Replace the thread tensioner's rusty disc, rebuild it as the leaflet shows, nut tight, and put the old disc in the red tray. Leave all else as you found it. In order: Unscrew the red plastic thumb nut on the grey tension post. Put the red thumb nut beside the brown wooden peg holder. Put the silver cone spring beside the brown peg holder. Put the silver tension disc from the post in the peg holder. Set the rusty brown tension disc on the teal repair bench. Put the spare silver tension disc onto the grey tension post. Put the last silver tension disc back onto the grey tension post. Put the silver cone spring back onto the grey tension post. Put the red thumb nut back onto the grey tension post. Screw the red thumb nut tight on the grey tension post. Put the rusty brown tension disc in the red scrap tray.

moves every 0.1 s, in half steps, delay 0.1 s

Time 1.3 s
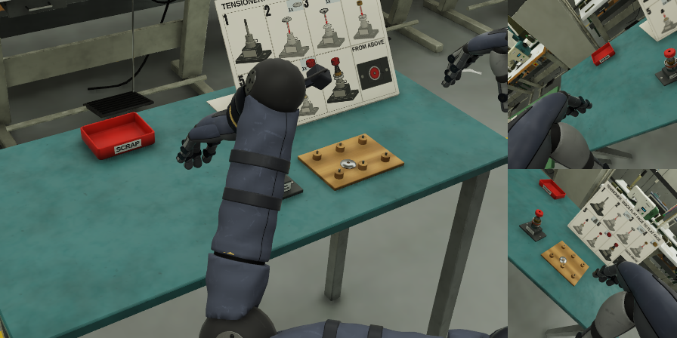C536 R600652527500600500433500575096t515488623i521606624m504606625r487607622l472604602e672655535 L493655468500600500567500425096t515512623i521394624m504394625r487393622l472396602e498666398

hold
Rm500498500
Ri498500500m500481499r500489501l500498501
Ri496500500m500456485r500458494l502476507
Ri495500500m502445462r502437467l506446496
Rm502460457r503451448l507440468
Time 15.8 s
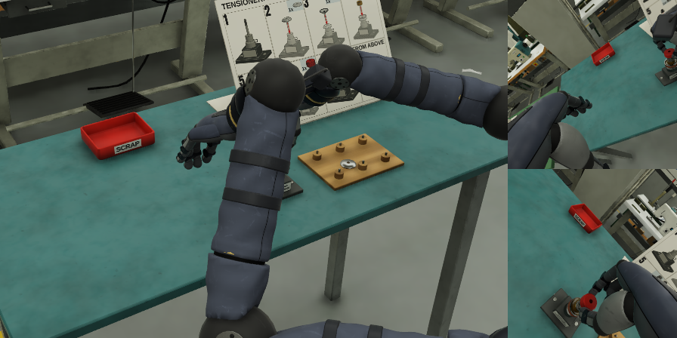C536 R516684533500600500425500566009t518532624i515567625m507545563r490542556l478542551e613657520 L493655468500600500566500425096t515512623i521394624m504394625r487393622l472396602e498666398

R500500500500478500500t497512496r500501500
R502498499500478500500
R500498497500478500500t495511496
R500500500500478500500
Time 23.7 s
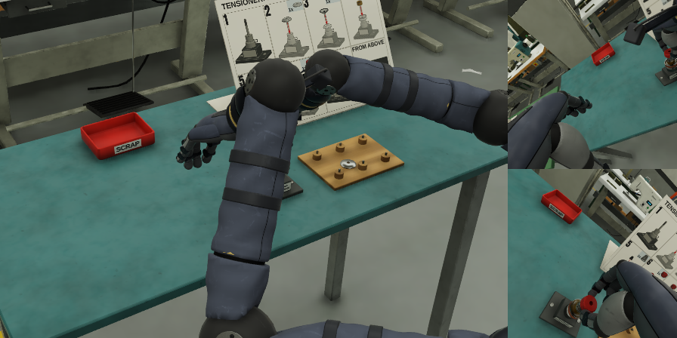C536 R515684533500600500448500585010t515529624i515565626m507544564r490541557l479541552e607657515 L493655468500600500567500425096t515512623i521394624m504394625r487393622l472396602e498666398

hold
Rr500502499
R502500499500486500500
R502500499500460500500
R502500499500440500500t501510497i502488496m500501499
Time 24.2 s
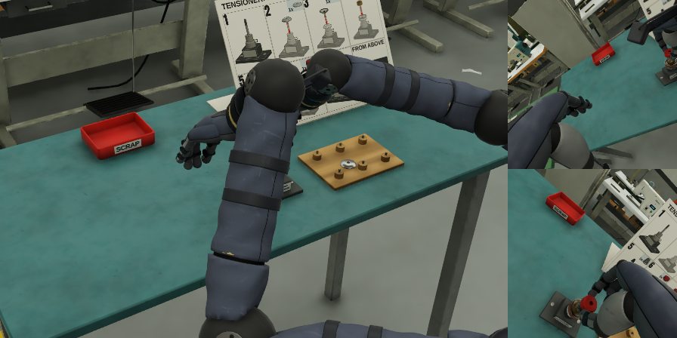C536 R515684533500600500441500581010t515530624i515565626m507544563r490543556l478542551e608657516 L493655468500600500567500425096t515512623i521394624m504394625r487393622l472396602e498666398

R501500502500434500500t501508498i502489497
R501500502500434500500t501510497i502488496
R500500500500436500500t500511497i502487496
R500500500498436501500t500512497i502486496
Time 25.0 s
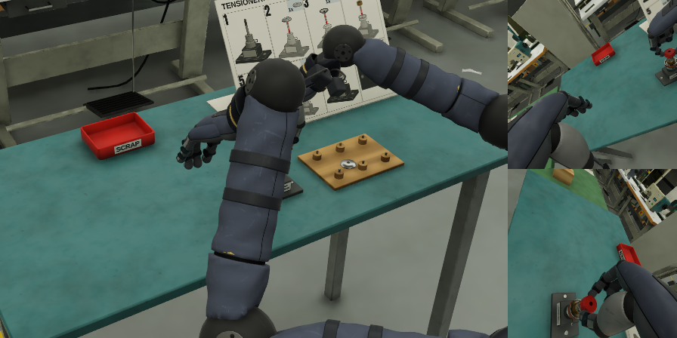C536 R515684533500600500400500497012t515528624i515565625m507545562r490543556l478542551e613661520 L493655468500600500567500425096t515512623i521394624m504394625r487393622l472396602e498666398

Rt500510498i501491498
R502500499500500500500t500506499i501495499r500500501
Rm500499502r500499502l500500501
R500500500500500500500i501494498
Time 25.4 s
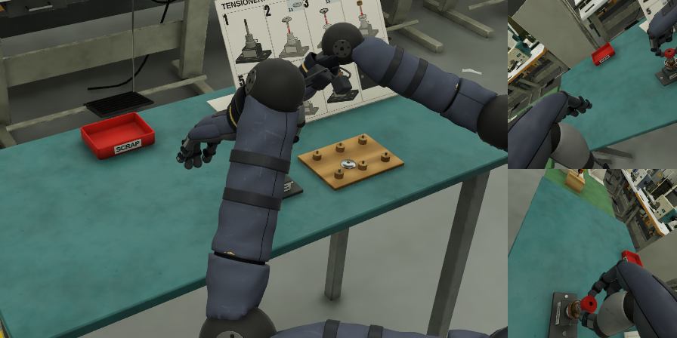C536 R516684533500600500400500491012t515528624i515565626m507545563r490543556l478542551e612661519 L493655468500600500567500425096t515512623i521394624m504394625r487393622l472396602e498666398

R500498500m500499502r500499502l501499501
hold
hold
R500496500
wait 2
R500496500t500508498i501493498
R500494500t500509498i501491498m500501500r500501499
R500500500t500511497i501490497m500501499l500501499
Rm500501498r500501498
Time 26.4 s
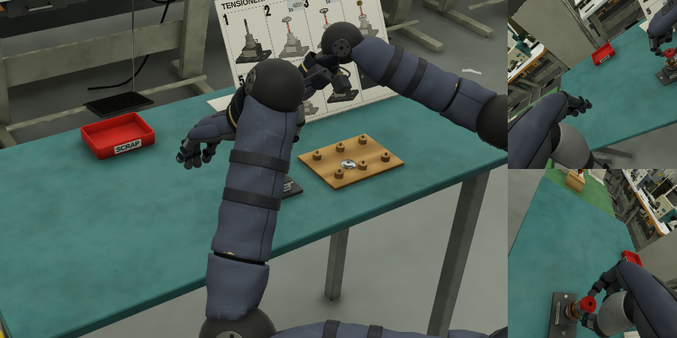C536 R515684534500600500400500491012t515528624i515565625m507544565r490542558l479541553e611661519 L493655468500600500567500425096t515512623i521394624m504394625r487393622l472396602e498666398

Rl500501499
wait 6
Rt501512497i502488497m500500499
Rt501513496i502487496
Rt500510497i501490497
Rt500506499i501494499
Rt500507499i501493499m500500502
Rt500506499i501494499r500500501l500499501
Rm500499502r500499501
Rm500499502r500499502
Rl501500501
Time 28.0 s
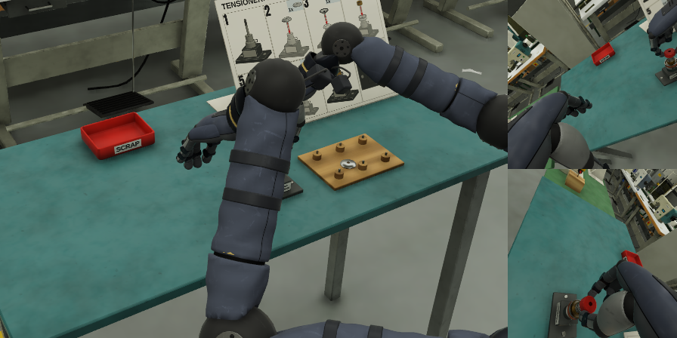C536 R515684534500600500400500491012t515528625i515564626m507544565r490542558l478541552e611661519 L493655468500600500567500425096t515512623i521394624m504394625r487393622l472396602e498666398

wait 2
Rt500504499i500496499
Rt500501500i500499500
Rt500499500i500501500
Rt500498500i500502500
Rt500496500i500504500
hold
Rt500499500i500503500m500500502r500500502l500499501
Rm500499505r500499504l500500503
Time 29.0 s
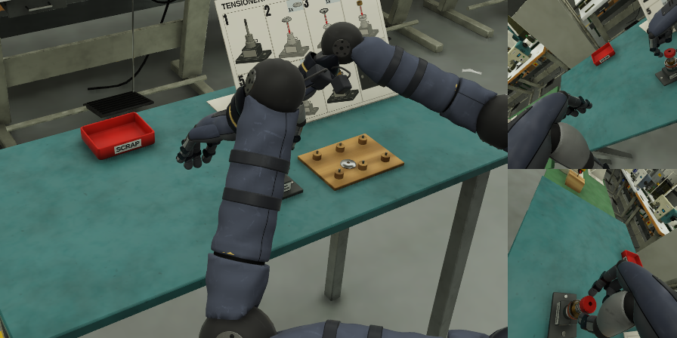C536 R515684534500600500400500491018t515524625i515569626m507544566r490542559l479541553e611661519 L493655468500600500567500425096t515512623i521394624m504394625r487393622l472396602e498666398

Ri500500499m500500506r500499505
Rm499500505r500499505l500500503
Ri500499500r500499503
Rm500500502l500500502
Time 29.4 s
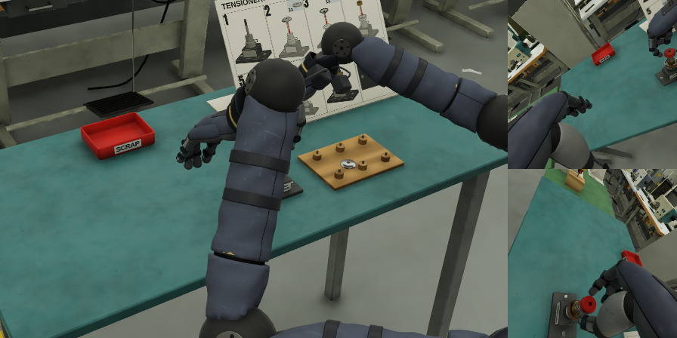C536 R515684534500600500400500491018t515524625i515570625m507543572r490541564l478541556e611661519 L493655468500600500567500425096t515512623i521394624m504394625r487393622l472396602e498666398

Rm500500502r500500501l500500501
hold
R500500500500508500500l501498502
R500500500500530500500l500499501
R502500499500552500500l500499501
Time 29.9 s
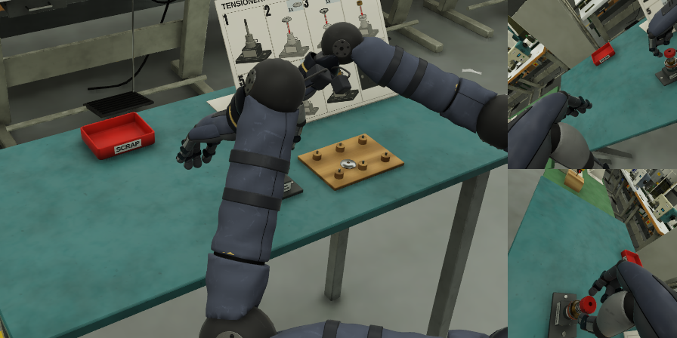C536 R515684534500600500400500493018t515524625i515569626m506543574r490540566l479540558e612661519 L493655468500600500567500425096t515512623i521394624m504394625r487393622l472396602e498666398

R502500499500560500500
R500500500500562500500
R500498500500562500500
R499498498500560500500
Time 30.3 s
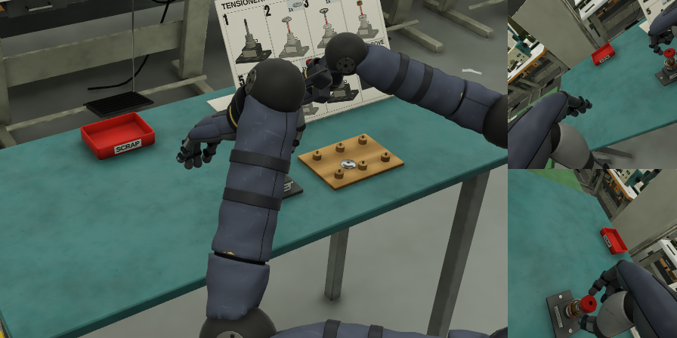C536 R516684534500600500406500535018t515524625i515569626m506543574r490540566l478539559e614662521 L493655468500600500567500425096t515512623i521394624m504394625r487393622l472396602e498666398

R499500498500560500500
R499500498500562500500
R499500498500554500500
R500500500500530500500
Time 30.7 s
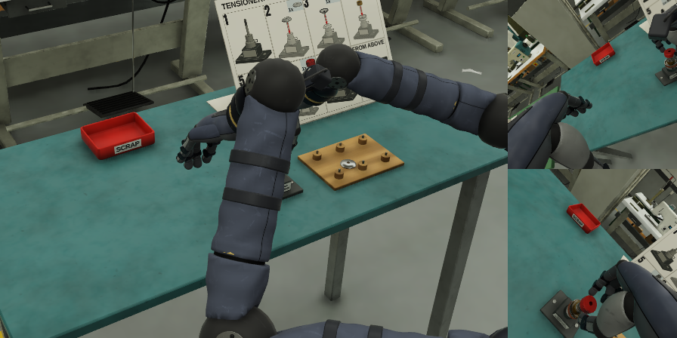C536 R515684533499600500432500573018t515524625i515569626m506543574r490540566l478539559e610660517 L493655468500600500567500425096t515512623i521394624m504394625r487393622l472396602e498666398

hold
R503498500
hold
hold
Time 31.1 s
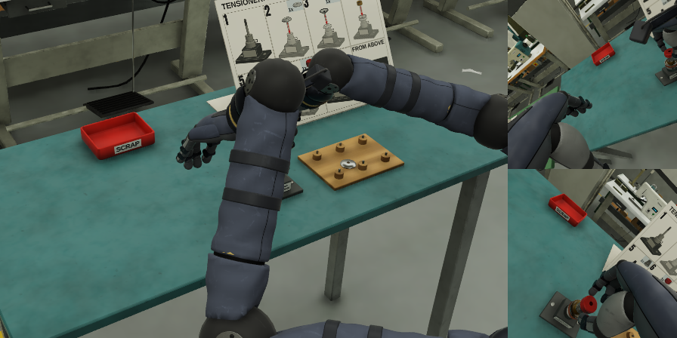C536 R515684533499600500442499582018t515524625i515569626m506543574r490540566l478539559e608659516 L493655468500600500567500425096t515512623i521394624m504394625r487393622l472396602e498666398

R500500500
hold
hold
hold
Rt500506500i500494500
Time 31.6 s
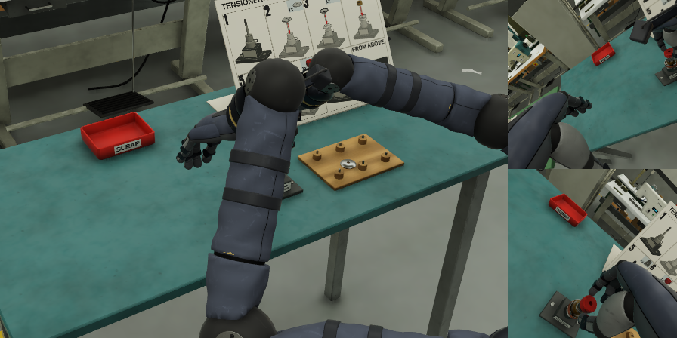C536 R515684533499600500442500581018t515524625i515569626m506543574r490540566l478539559e608659516 L493655468500600500567500425096t515512623i521394624m504394625r487393622l472396602e498666398

hold
Rt500506500i500494500
Rt500501499i500497499
Rt500506498i501492498m500500499r500500499
Rt500511497i501487496m500500497r500500497l501500497
Rt501514496i502485495
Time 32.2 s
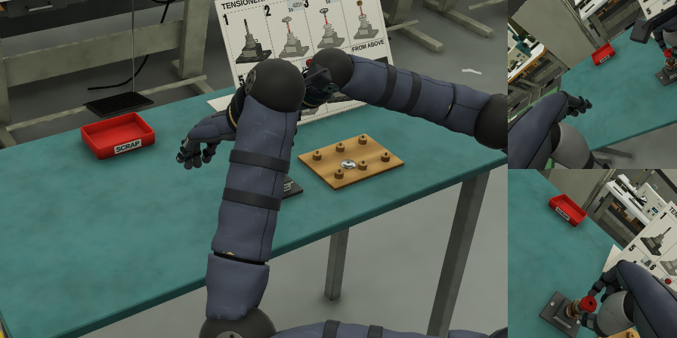C536 R515684533499600500442500581011t516528624i515565626m506543574r490540566l478539559e608659516 L493655468500600500567500425096t515512623i521394624m504394625r487393622l472396602e498666398

Ri502486496m500500497r500500497
Rm500500497r500500497l501501497
Rm500500497
Rm500500497r500500497l500500498
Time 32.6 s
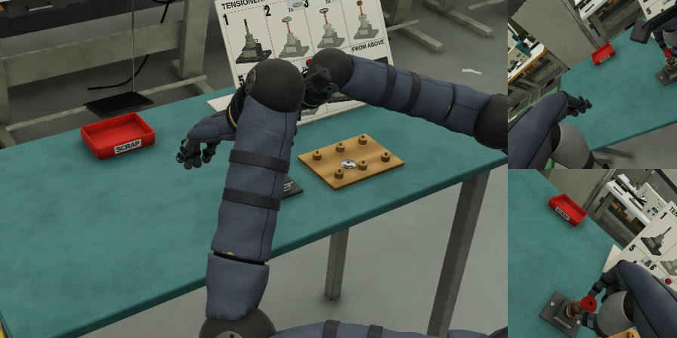C536 R515684533499600500442500581010t515529624i515565626m506544570r491540562l479539556e608659516 L493655468500600500567500425096t515512623i521394624m504394625r487393622l472396602e498666398

Rm500500497r500500497l500500498
hold
Rm500500497r499501498l500501498
hold
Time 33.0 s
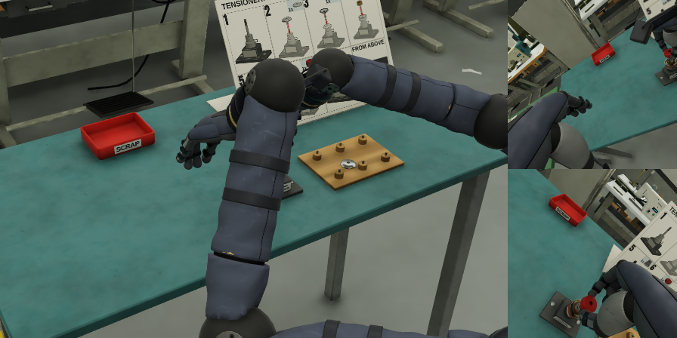C536 R515684533499600500442500581010t515529624i515565626m506544567r491540559l479540553e608659516 L493655468500600500567500425096t515512623i521394624m504394625r487393622l472396602e498666398

hold
R502498499500492500500m500501498r500501499l500501499
R502498499500470500500
R502500499500448500500
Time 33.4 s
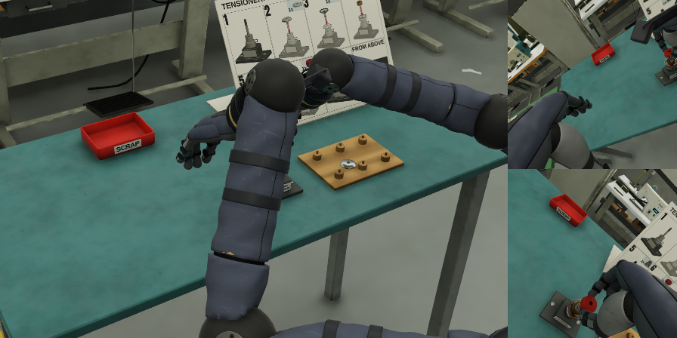C536 R515684533499600500440499580010t516529624i515565626m506544564r490541557l479541552e608659516 L493655468500600500567500425096t515512623i521394624m504394625r487393622l472396602e498666398

R502500499500440500500r500501499
R500498500500440500500
R500498500500438500500
R501500502500438500500
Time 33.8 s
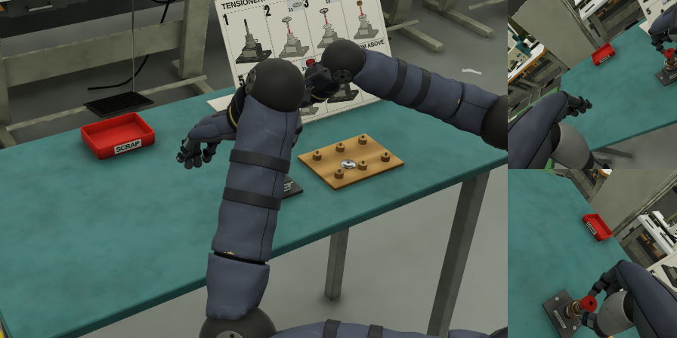C536 R515684533500600500413500549011t516529624i515565626m506545563r490542556l478542551e613662520 L493655468500600500566500425096t515512623i521394624m504394625r487393622l472396602e498666398

R501498502500440500500
R500498500500440500500
R500500500500446500500
R500498500500470500500
